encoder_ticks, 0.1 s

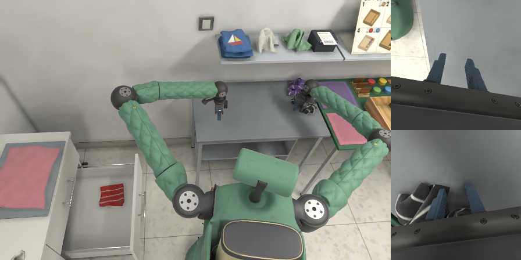R joints 98 49 -107 83 -82 77 -150, 900 -381 746, 3 5 -100, -4 100 5, 36. L joints 115 43 -114 115 106 -72 -23, 690 131 852, 0 -9 -100, 100 1 0, 37. Torso joints 456. Base. Camera -408 204 2120, 61 3 -79, 10 -99 3
3160,2604,834,2991,1114,2918,346,36,3355,2537,756,3360,3249,1226,1786,37,456,0,0,2048

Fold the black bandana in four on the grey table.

3158,2603,833,2993,1114,2916,349,36,3355,2537,756,3360,3250,1226,1786,37,455,0,0,2048
